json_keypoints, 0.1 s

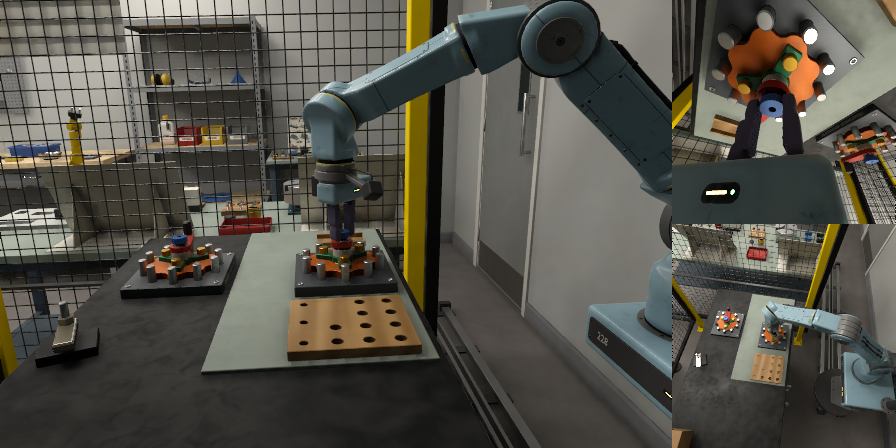R 643 -93 85, 0 0 -100, 70 72 0, 25. Base. Camera 683 694 318, -5 -96 -27, -100 6 -3
{"arm": {"points": [642.9, -93.0, 205.1, 627.3, -109.4, 85.1, 658.8, -77.0, 85.1]}, "base": [0.0, 0.0, 0.000]}

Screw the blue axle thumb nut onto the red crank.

{"arm": {"points": [644.5, -94.6, 205.1, 636.5, -100.8, 85.1, 652.5, -88.8, 85.1]}, "base": [0.0, 0.2, 0.000]}
